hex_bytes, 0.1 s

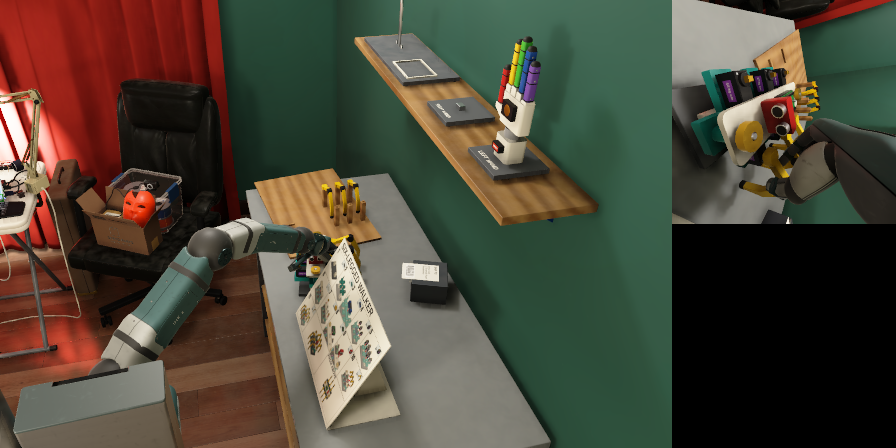R 15 1149 1406, 62 79 2, -8 3 100, 11, tips 15 29 124, 15 65 125, 7 44 70. Base. Camera 1258, 0 58 81, 100 0 0

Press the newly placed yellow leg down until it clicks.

7D680B7C07FC83A83FF1680284B8008117D58018007F281C800800800
